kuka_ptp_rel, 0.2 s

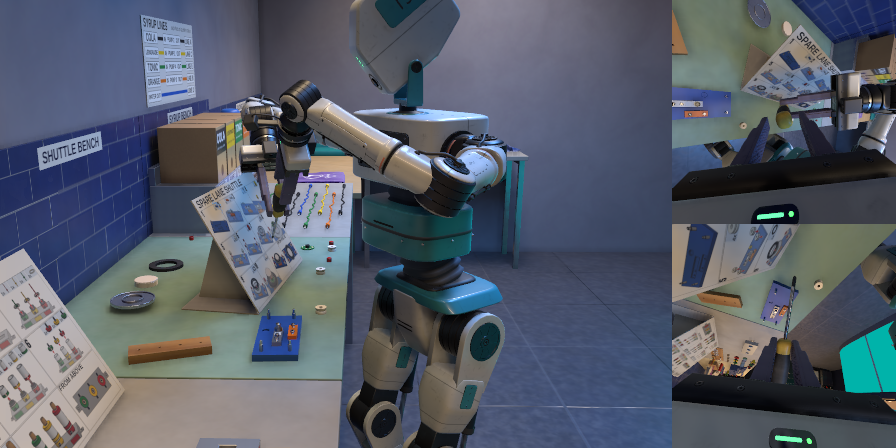R joints 110 54 -97 124 -70 48 -7, 404 -35 246, 17 66 -73, -97 26 0, 26. L joints 87 37 -61 95 -59 86 -130, 422 29 309, -18 -66 -73, -18 -71 69, 56. Torso joints 385. Base. Camera 1031 1238 565, -51 -83 -24, -85 52 -1

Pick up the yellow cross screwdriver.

R: GRIP(0.2)
L: PTP_REL {A1 -1.20, A2 -1.29, A3 -1.20, A4 1.50, A5 -1.92, A6 -2.07, A7 1.20}
